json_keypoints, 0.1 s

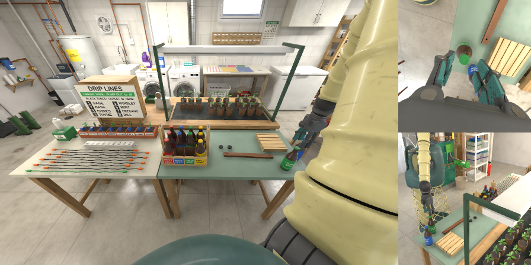R 363 -771 1030, 0 1 -100, 88 -47 0, 50. Base. Camera 128 -39 1514, 70 -34 -62, -44 -90 0
{"arm": {"points": [362.6, -771.4, 1150.4, 332.0, -754.2, 1030.4, 394.1, -787.1, 1030.4]}, "base": [0.0, 0.0, 0.000]}

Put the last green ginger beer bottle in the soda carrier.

{"arm": {"points": [362.0, -772.2, 1132.7, 331.3, -755.9, 1012.6, 393.4, -788.8, 1012.8]}}
